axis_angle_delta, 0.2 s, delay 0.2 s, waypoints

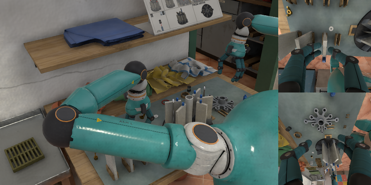R 428 -251 188, 0 26 -97, -100 0 0, 69, tips 0 -44 146, 12 42 147, -12 43 146. L 367 240 149, -1 0 -100, 0 -100 0, 17, tips 0 18 145, 12 -17 147, -12 -17 147. Base. Camera -257 574 753, 74 -41 -53, -51 -86 -6

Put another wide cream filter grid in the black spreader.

right position: 0.0 0.1 0.0; rotation: -0.58 -0.11 -0.81 0.1; gripper: 7.0; thumb: 0.0 0.0 0.0; index: 0.0 0.1 0.0
left position: 0.0 0.1 -0.3; rotation: -0.54 -0.70 -0.47 0.1; gripper: 1.5; thumb: 0.0 -0.2 0.0; index: 0.0 0.2 0.0; middle: 0.0 0.2 0.0
base: 0.0 0.0 0.0
